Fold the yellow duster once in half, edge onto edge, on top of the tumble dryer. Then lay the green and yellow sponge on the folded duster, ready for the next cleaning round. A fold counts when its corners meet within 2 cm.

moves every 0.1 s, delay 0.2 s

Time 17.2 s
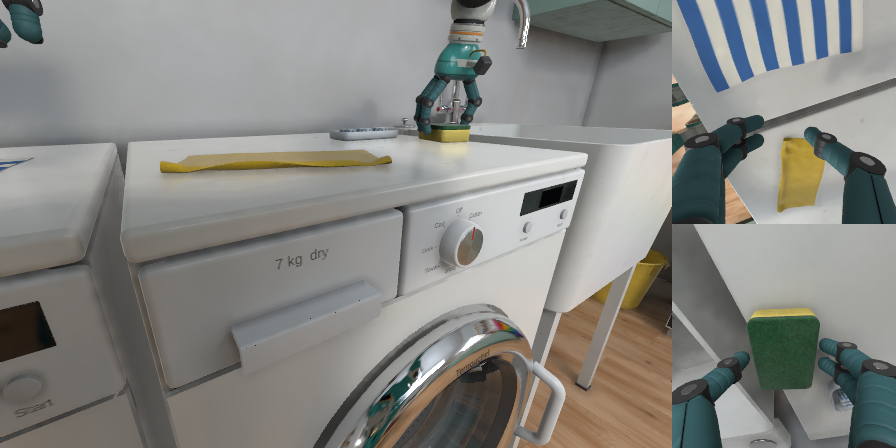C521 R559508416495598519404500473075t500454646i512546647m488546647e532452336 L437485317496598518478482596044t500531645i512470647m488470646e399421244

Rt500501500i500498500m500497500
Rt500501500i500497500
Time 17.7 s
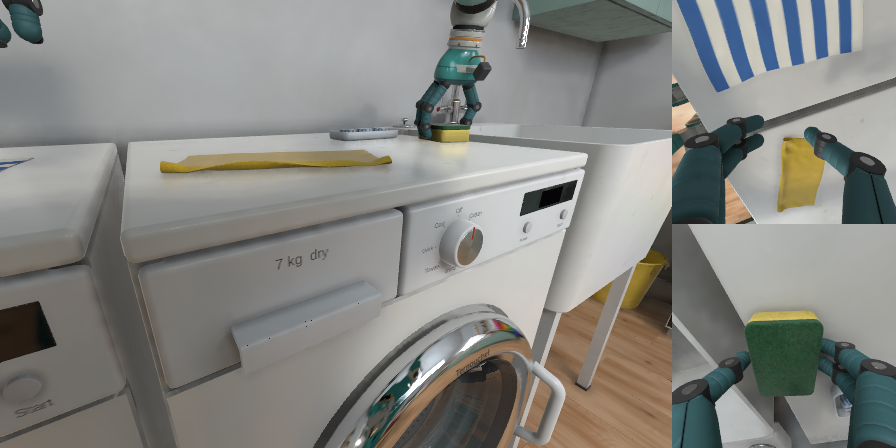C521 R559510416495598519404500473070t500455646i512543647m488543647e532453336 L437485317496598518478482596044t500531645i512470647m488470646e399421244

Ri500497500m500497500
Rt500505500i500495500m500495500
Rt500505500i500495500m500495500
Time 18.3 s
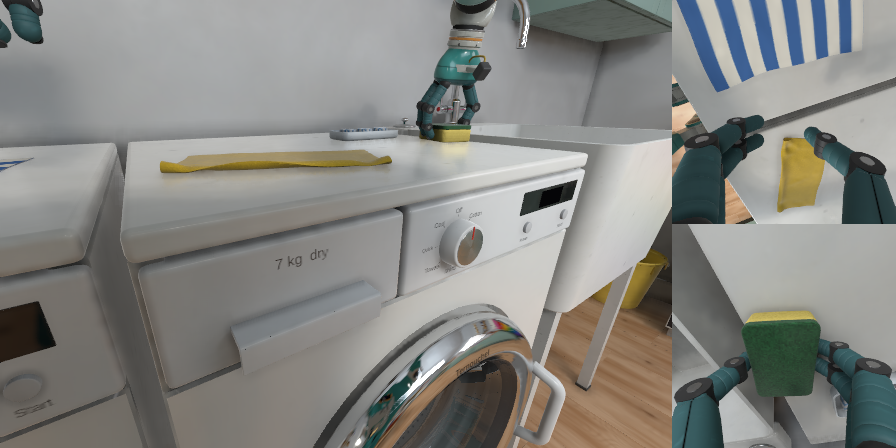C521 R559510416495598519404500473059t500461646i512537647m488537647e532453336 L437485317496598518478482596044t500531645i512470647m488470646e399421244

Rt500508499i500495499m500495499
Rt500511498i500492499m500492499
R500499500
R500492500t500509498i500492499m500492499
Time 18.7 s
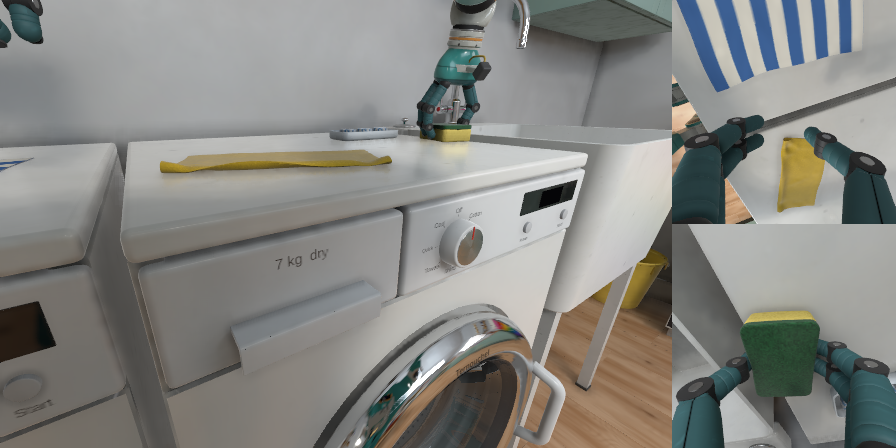C521 R559510416495598519404500473055t500463646i512535647m488535647e532453336 L437485317496598518478482596044t500531645i512470647m488470646e399421244

R500484500t500508499i500493499m500493499
R500475500t500506499i500495499m500495499
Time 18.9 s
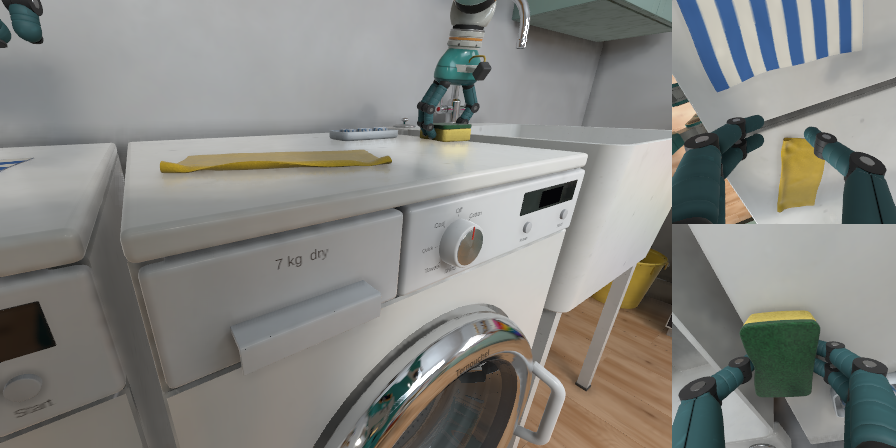C521 R559510416495598519404500473049t500467645i512533647m488533647e532453336 L437485317496598518478482596044t500531645i512470647m488470646e399421244

R501472500t500504500
R501481500t500502500i500497500m500497500
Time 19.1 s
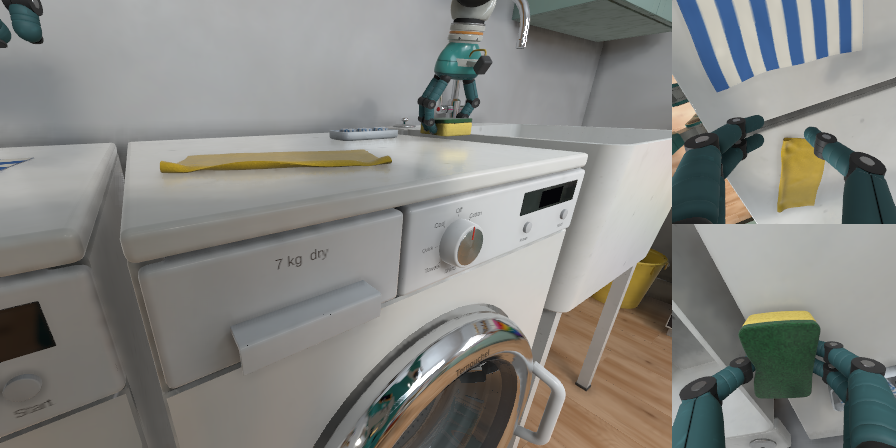C521 R559506416495598519404500473046t500468645i512531647m488532646e532451336 L437485317496598518478482596044t500531645i512470647m488470646e399421244

R500494500t500502500i500498500
Rt500502500m500498500
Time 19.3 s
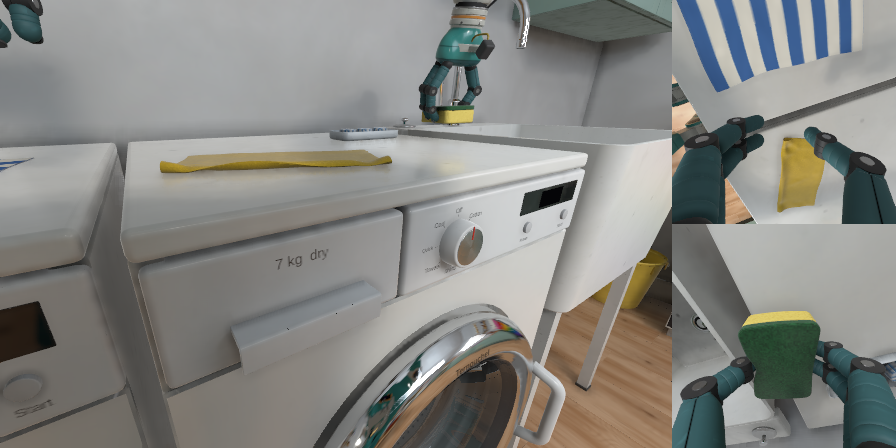C521 R559500416495598519404500473046t500468645i512531646m488531646e534448335 L437485317496598518478482596044t500531645i512470647m488470646e399421244

hold
R499500499500499500500t500502500i500498500
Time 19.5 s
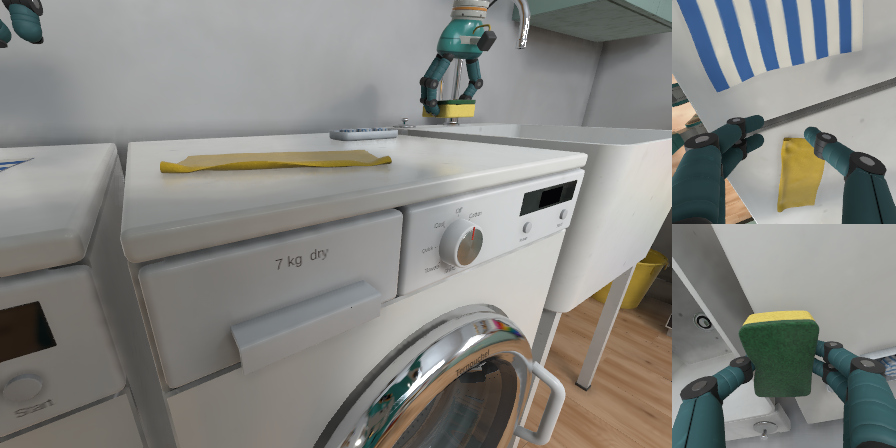C521 R559499416495598519404500473048t500467646i512532647m488532647e534448335 L437485317496598518478482596044t500531645i512470647m488470646e399421244

R493498493500493500500m500498500
R485495487500486500500
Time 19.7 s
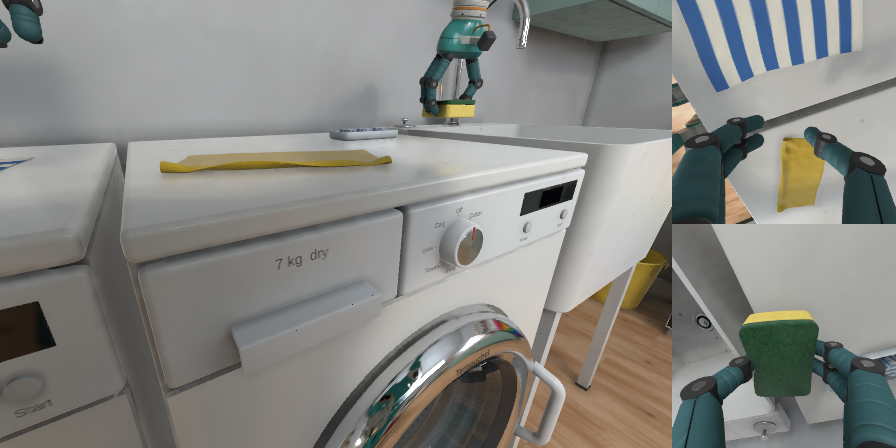C521 R559499416495598519404500473049t500466646i512532647m488532647e534448335 L437485317496598518478482596044t500531645i512470647m488470646e399421244

R479494481500482500500e473484489
R477495478500482500500e470484486
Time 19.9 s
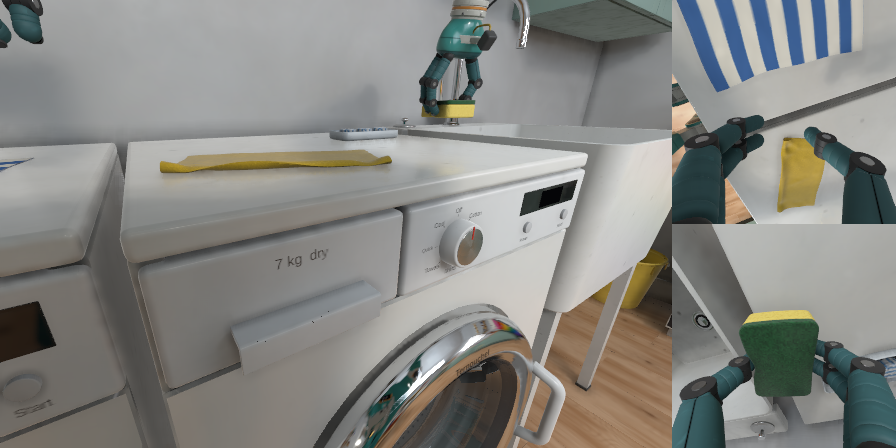C521 R558498415494598519405500469050t500465646i512532647m488532647e532447335 L437485317496598518478482596044t500531645i512470647m488470646e399421244

R476496477500482500500
R476496477500482500500
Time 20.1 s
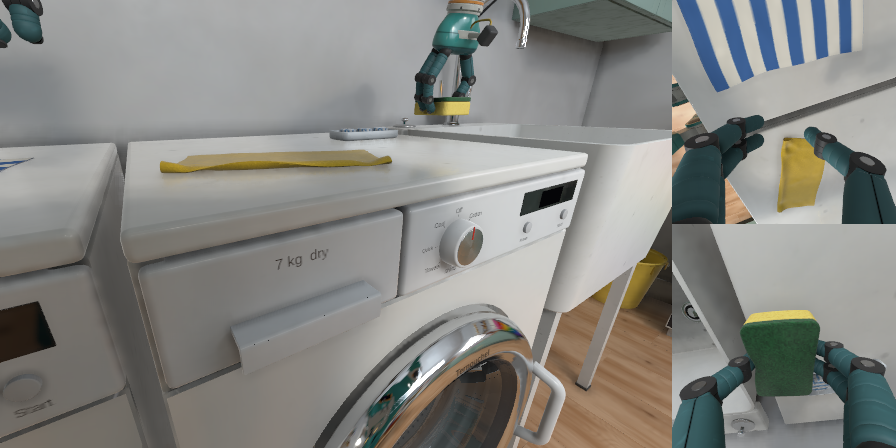C521 R553497411491598518410500456050t500465646i512533647m488533647e526444332 L437485317496598517478482596044t500531645i512470647m488470646e399421244

R475497477499482500500
R475497477499482500500i500498499
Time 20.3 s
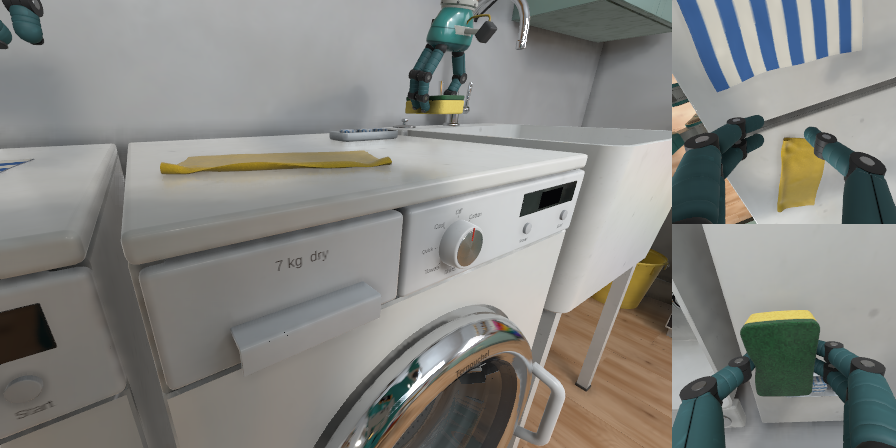C521 R548497406489598517417500445050t500465646i512533647m488533647e519441329 L437485317496598518478482596044t500531645i512470647m488470646e399421244

R476498477499482500500t500503499
R476499476500483500500
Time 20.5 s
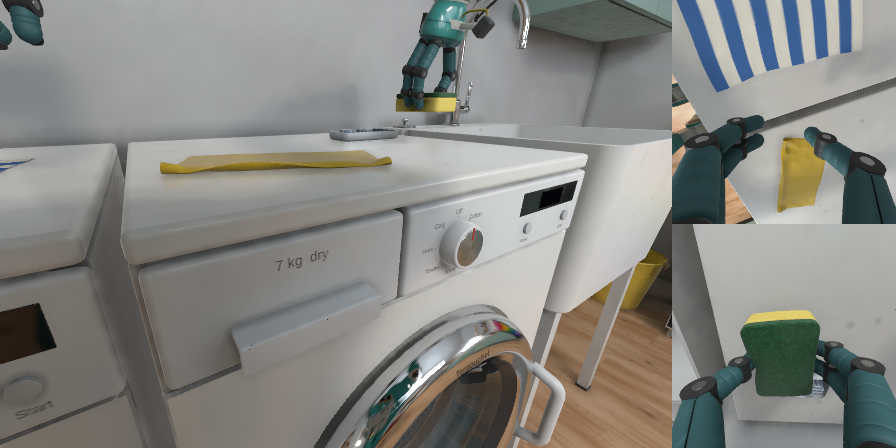C521 R542496401487598515425500434050t500465646i512533647m488533647e514439326 L437485317496598517478482596044t500531645i512470647m488470646e399421244

R475499476500483500500
R475499477499482499500t500506499i500496499m500496499
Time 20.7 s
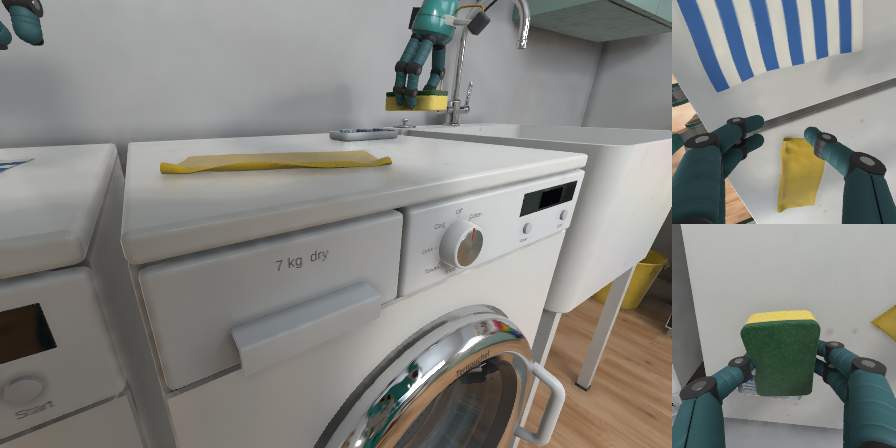C521 R537495396485598513435500424051t500465646i512533647m488533647e509437323 L437485316496598517478482596044t500531645i512470647m488470646e399421244

R476499477499482499500t500509499i500493499m500494499
R476500477500482500500m500493498
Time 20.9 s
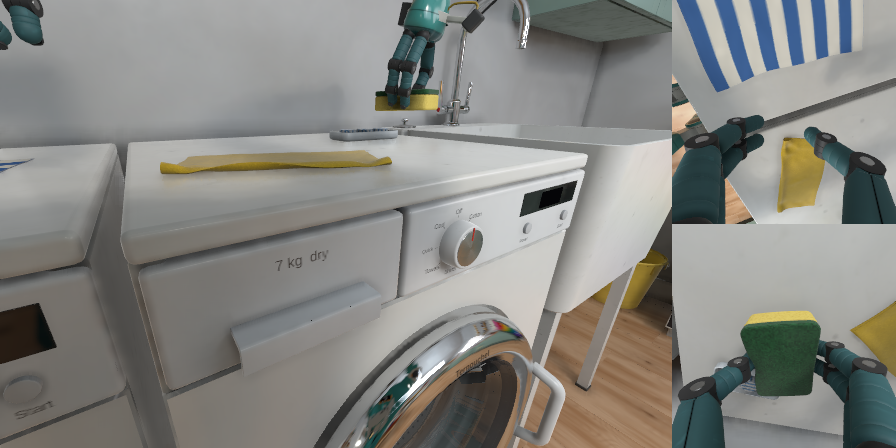C521 R531495391483598512445500416051t500465646i512533647m488533647e504436319 L437485316496598517478482596044t500531645i512470647m488470646e399421244

R475501477500482500500m500494499e484493481
R475502477499482500500t500505499i500496499m500496499
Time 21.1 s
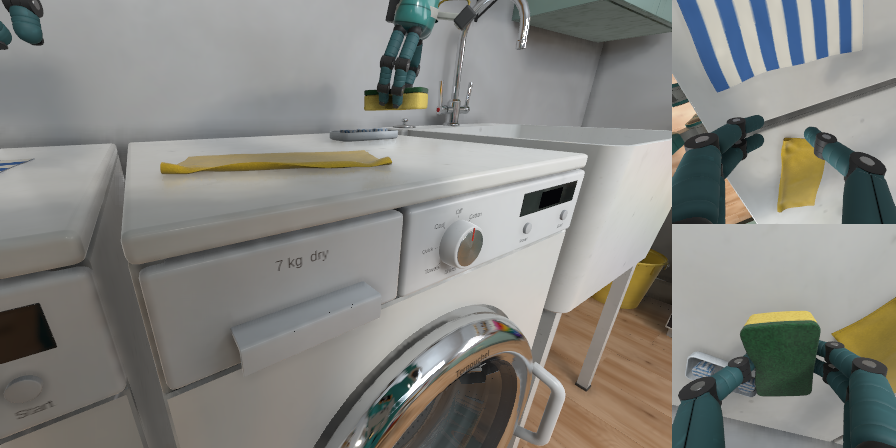C521 R526495386483598509457500410049t500466646i512532646m488532647e499435315 L437485317496598517478482596044t500531645i512470647m488470646e399421244

R475501477499483500500t500503499i500497500m500497500
R475502478500483500500i500498500m500498500
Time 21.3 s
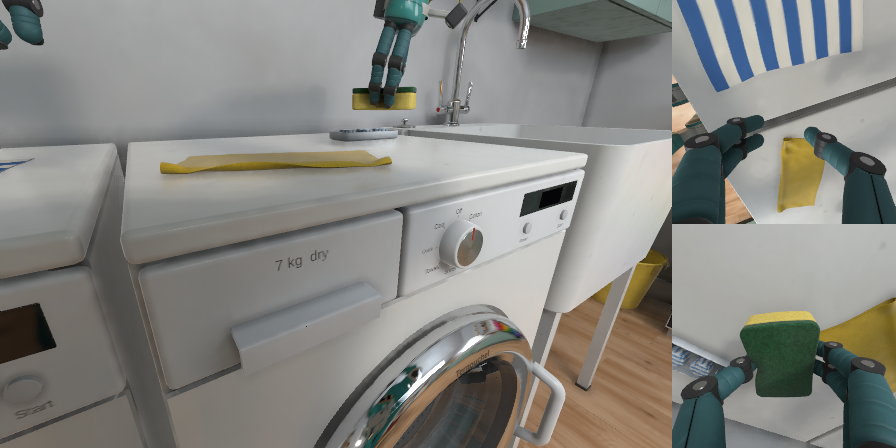C521 R520495381481598507470501405046t500468646i512531646m488531646e496433311 L437485317496598517478482596044t500531645i512470647m488470646e399421244

R475503477500482500500t500503500
R475503477499482500500t500503500
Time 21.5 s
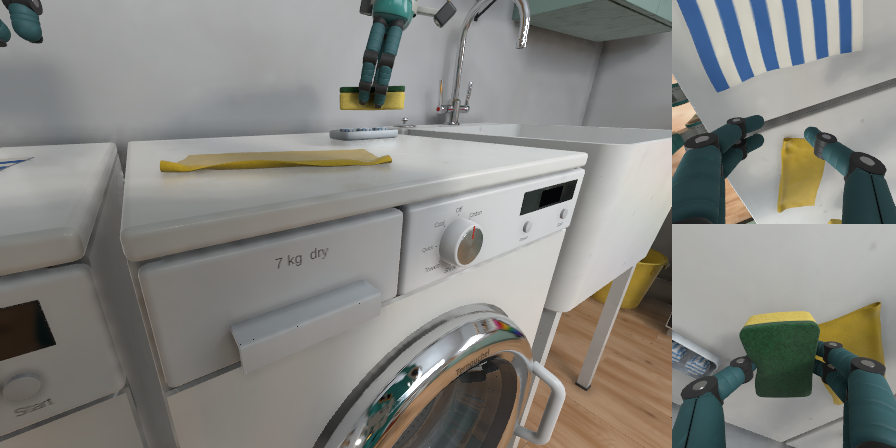C521 R515495376481598504483500401047t500467646i512531646m488531646e492432306 L437485317496598517478482596044t500531645i512470647m488470646e399421244

R476504477499482500500i500498500
R476505477499483500500m500498500
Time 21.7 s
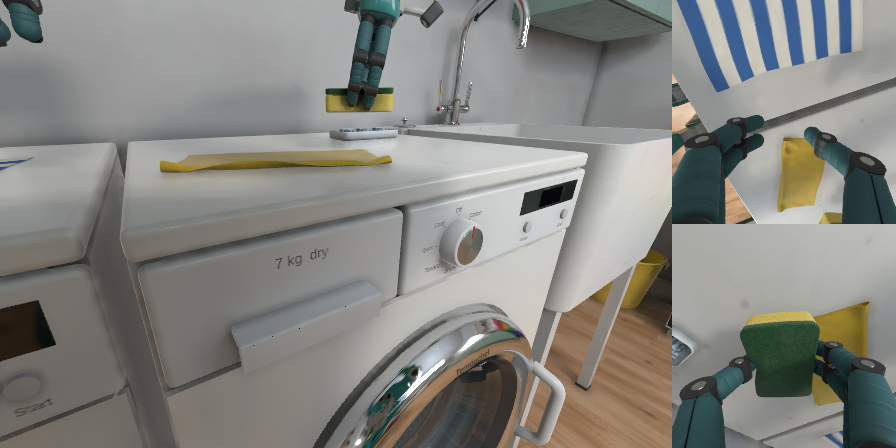C521 R509496371480598501497501400048t500466646i512532647m488532647e489432302 L437485317496598518478482596044t500531645i512470647m488470646e399421244

R475506478500488500500
R475507478500494500500t500503499e483511477
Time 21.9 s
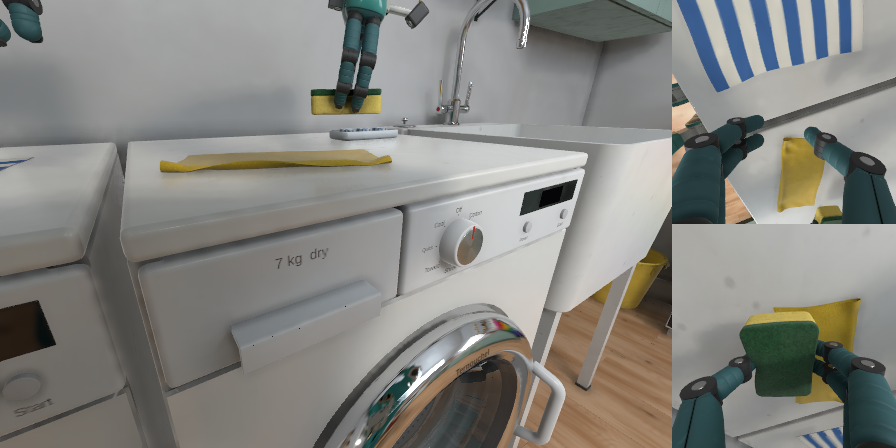C521 R504497366481598498510500401049t500466646i512532647m488532647e486432298 L437485317496598518478482596044t500531645i512470647m488470646e399421244

R476509477500497500500e483513476
R477511478e485513476
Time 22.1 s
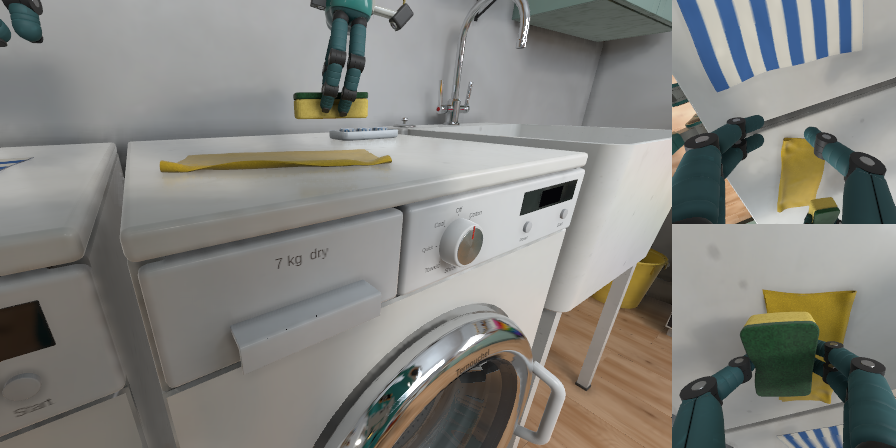C521 R498498361481598496520500402050t500466646i512533647m488533647e482433293 L437485317496598517478482596044t500531645i512470647m488470646e399421244

R478515479e488511478
R480518481
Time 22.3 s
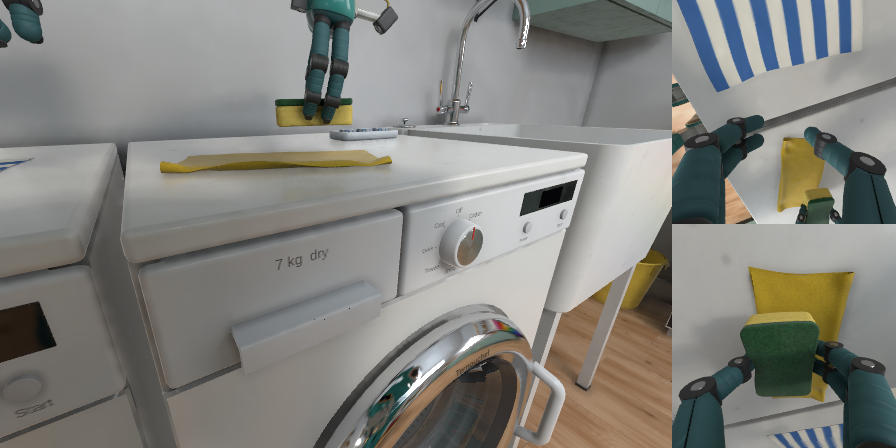C521 R491501355481598496523500403051t500465646i512533647m488533647e477437285 L437485317496598518478482596044t500531645i512470647m488470646e399421244

R487517488
R494514495t500505499i500497499m500497499
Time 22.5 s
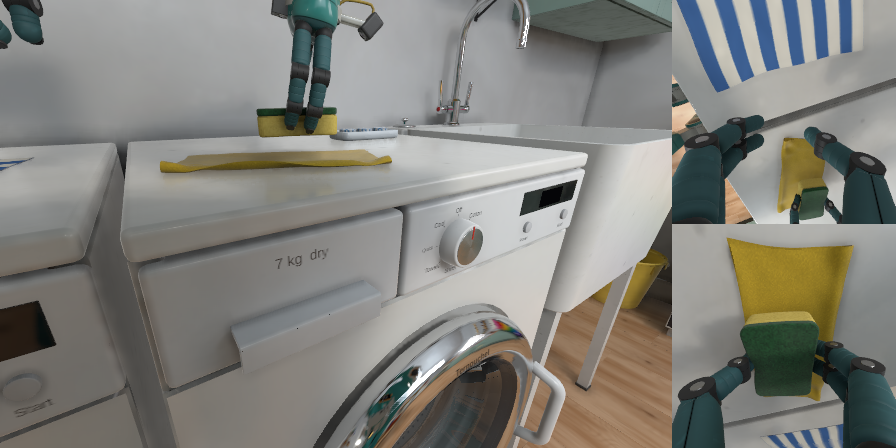C521 R488503351481598496523500403051t500465646i512533647m488533647e475438282 L437485317496598517478482596044t500531645i512470647m488470646e399421244

R498508498
hold
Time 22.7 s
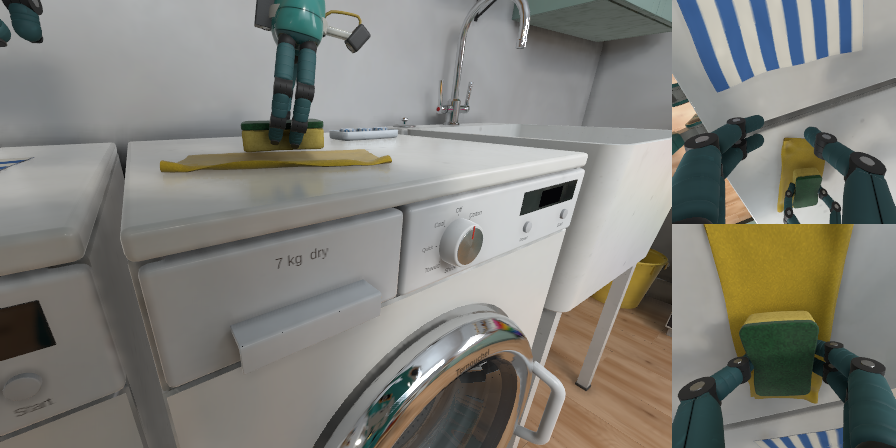C521 R484507348481598496523500403051t500465646i512533647m488533647e474441279 L437485317496598518478482596044t500531645i512470647m488470646e399421244

R500500500t500506499i500496499m500495499
Rt500507499i500495499
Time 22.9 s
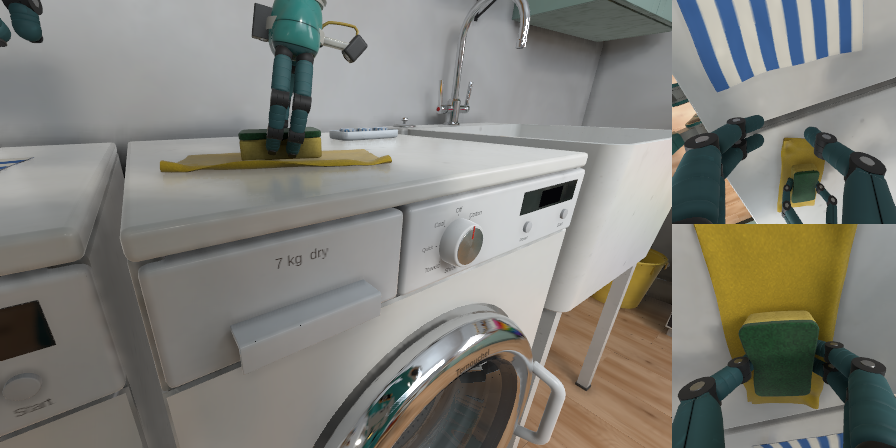C521 R484509348481598496523500403050t500465645i512533647m488533647e473442279 L437485317496598518478482596044t500531645i512470647m488470646e399421244

hold
Rt500502500i500499500m500499500
Rt500493500i500507500m500507500
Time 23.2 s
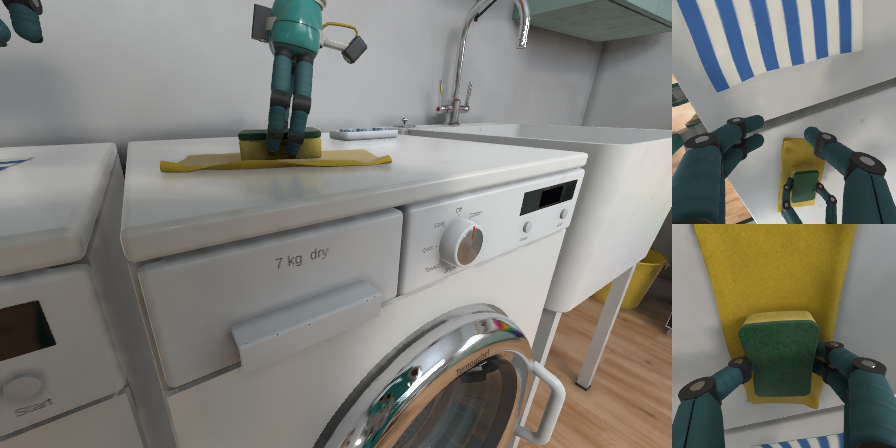C521 R484509348481598496523500403048t500467645i512532646m488532647e473442279 L437485317496598518478482596044t500531645i512470647m488470646e399421244

Rt500488500i500512500m500512500
Rt500489500i500512500m500511500
Rt500492500m500508500
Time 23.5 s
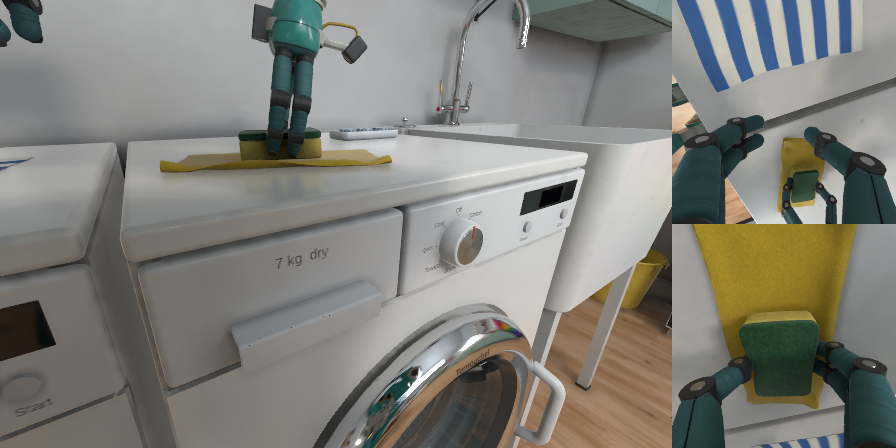C521 R484509348481598496523500403053t500464646i512534647m488535647e473442279 L437485317496598518478482596044t500531645i512470647m488470646e399421244

Rt500497500i500503500m500503500
hold
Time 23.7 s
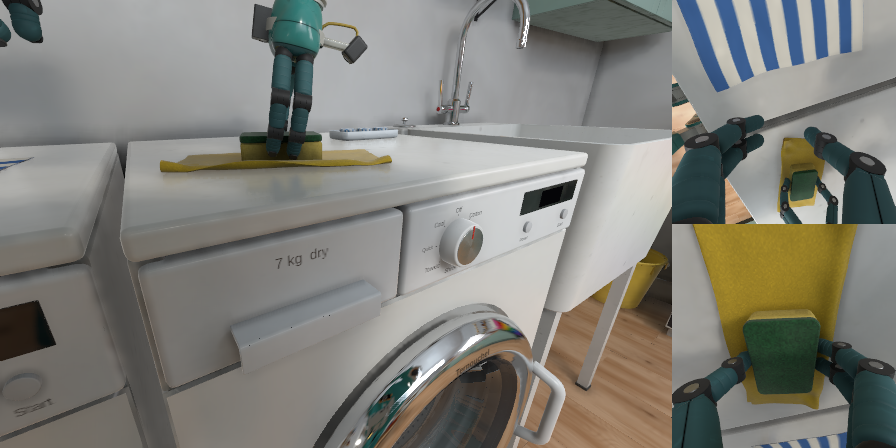C521 R484509348481598496523500403069t500456646i512542647m488542647e473442279 L437485317496598518478482596044t500531645i512470647m488470646e399421244

R500499500t500501500
R500493500
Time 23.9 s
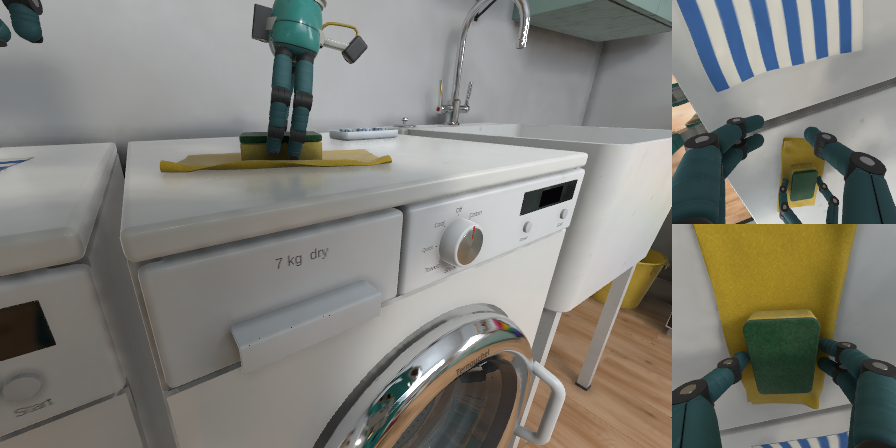C521 R484509348481598496523500403075t500453646i512545647m488545647e473442279 L437485317496598518478482596044t500531645i512470647m488470646e399421244

R500485500
R502476499
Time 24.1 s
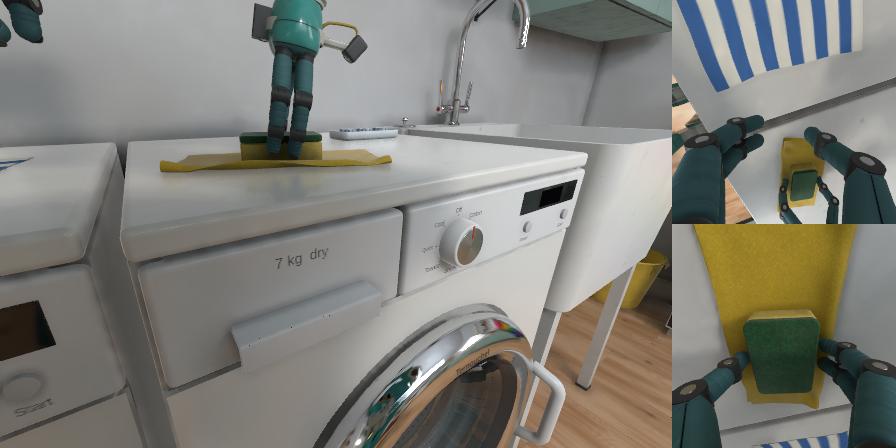C521 R484508348481598496523500403075t500453646i512545647m488545647e473442279 L437485317496598518478482596044t500531645i512470647m488470646e399421244

R504470498
R510464494
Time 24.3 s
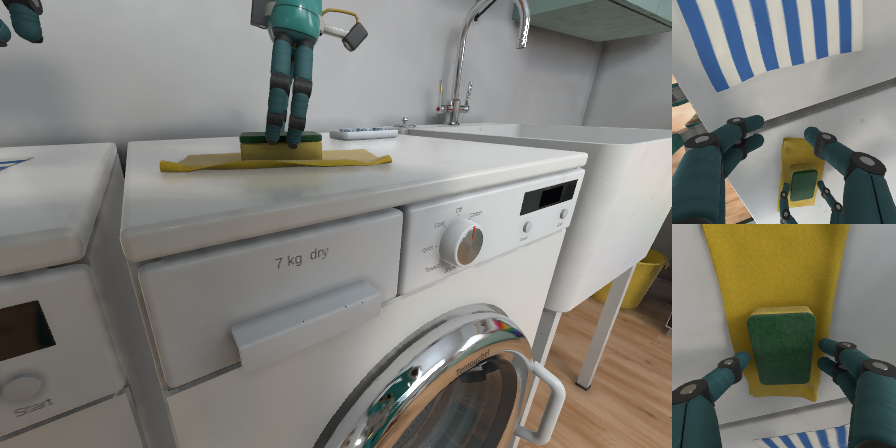C521 R484504348481598496523500403074t500454646i512545647m488545647e474440278 L437485317496598518478482596044t500531645i512470647m488470646e399421244

R516461490
R523464485e507476491
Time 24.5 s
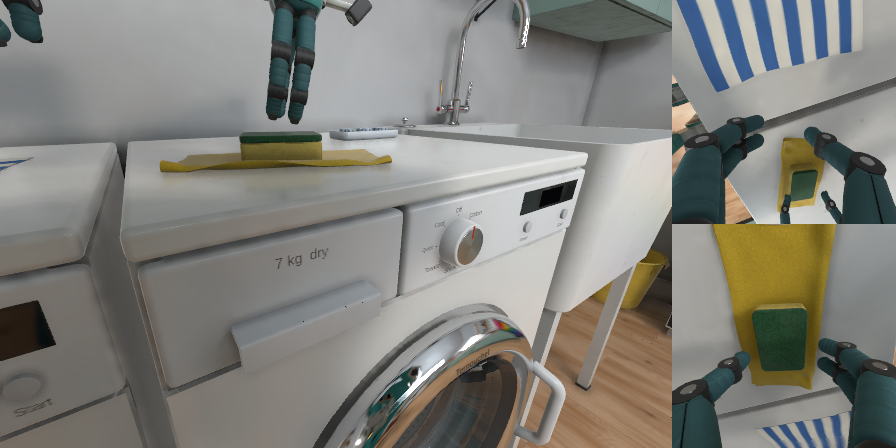C521 R485497347481598496523500403074t500454646i512545647m488545647e474437278 L437485317496598518478482596044t500531645i512470647m488470646e399421244

R527469483
R525478485
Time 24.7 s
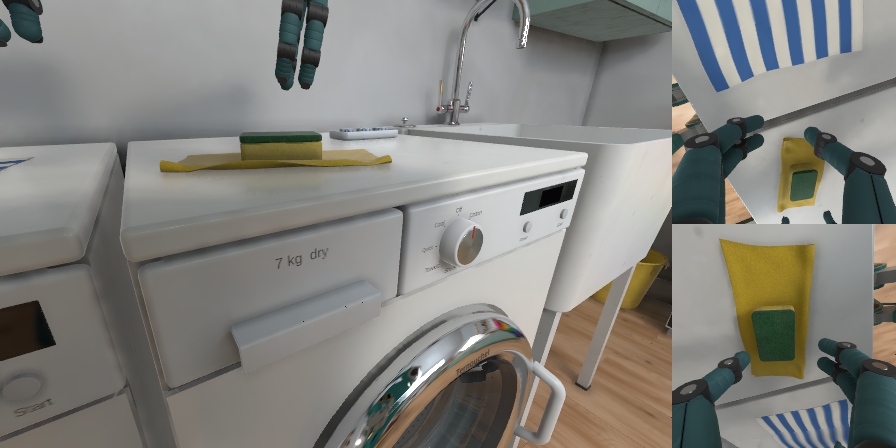C521 R489489344481598496523500403074t500454646i512545647m488545647e475433276 L437485317496598518478482596044t500531645i512470647m488470646e399421244

R518488490
R509494495
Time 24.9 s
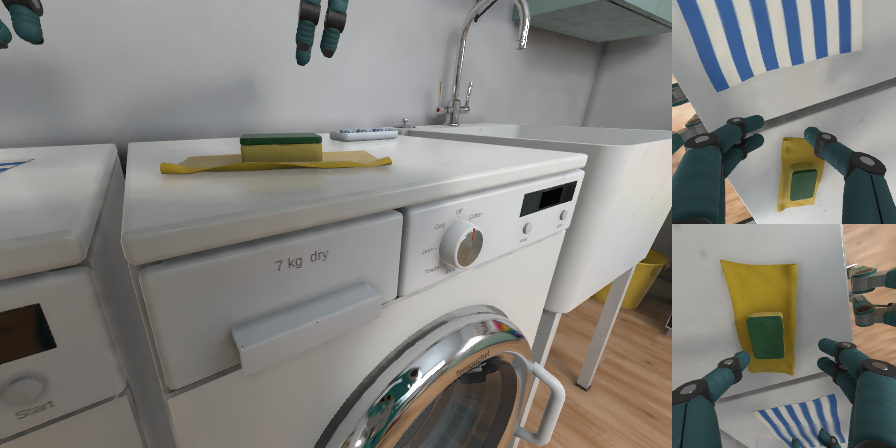C521 R495483341481598496523500403074t500454646i512545647m488545647e477428274 L437485317496598518478482596044t500531645i512470647m488470646e399421244

hold
hold
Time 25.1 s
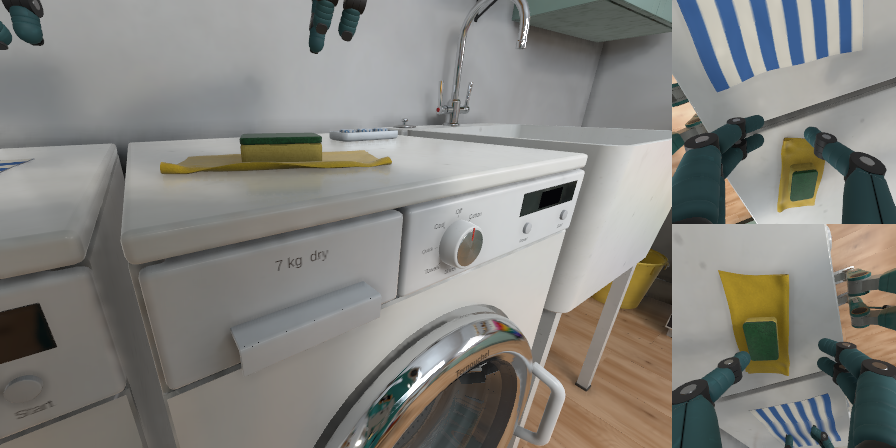C521 R499481339481598496523500403074t500454646i512545647m488545647e478426273 L437485317496598518478482596044t500531645i512470647m488470646e399421244

hold
hold
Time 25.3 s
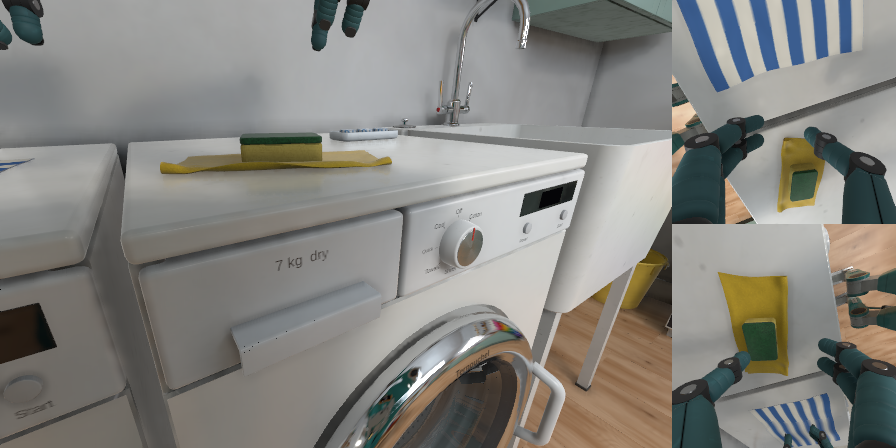C521 R499480338481598496523500403074t500454646i512545647m488545647e478426273 L437485316496598518478482596044t500531645i512470647m488470646e399421244

R500500500
hold
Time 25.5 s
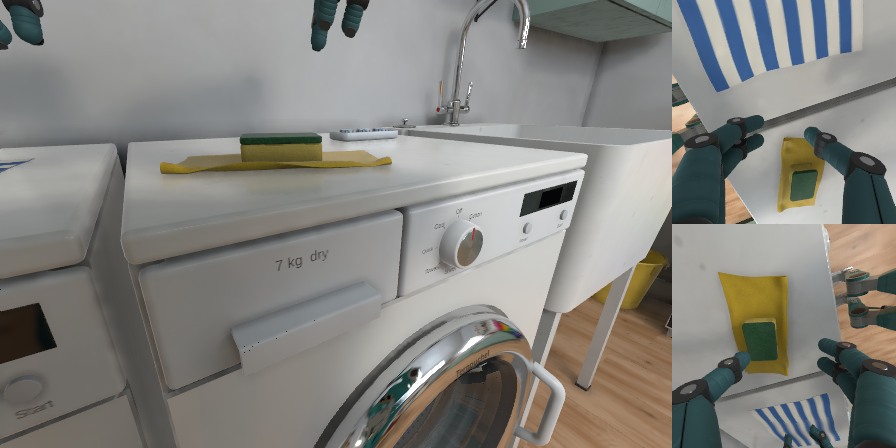C521 R499480338481598496523500403074t500454646i512545647m488545647e478426273 L437485317496598518478482596044t500531645i512470647m488470646e399421244

hold
hold
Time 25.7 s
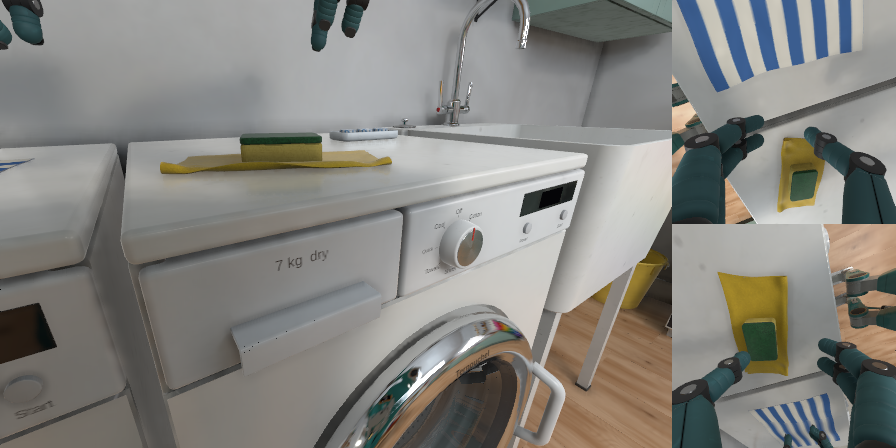C521 R499480338481598495523500403074t500454646i512545647m488545647e478426273 L437485317496598518478482596044t500531645i512470647m488470646e399421244

hold
hold
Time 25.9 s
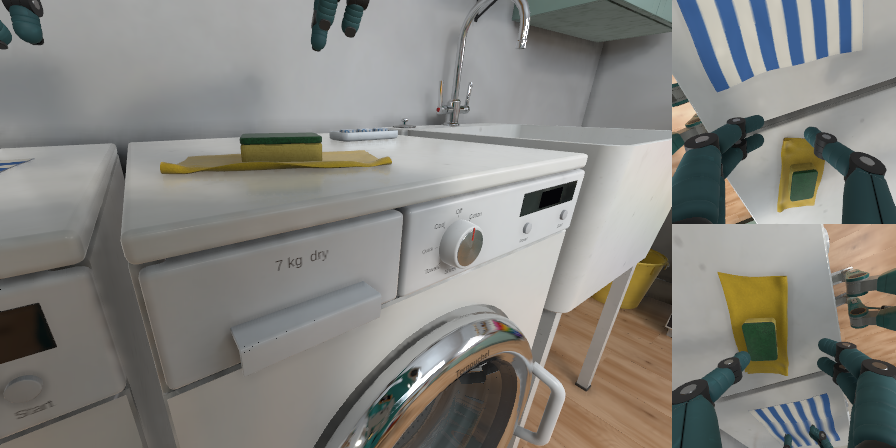C521 R499480338481598495523500403074t500454646i512545647m488545647e478426273 L437485317496598518478482596044t500531645i512470647m488470646e399421244

done
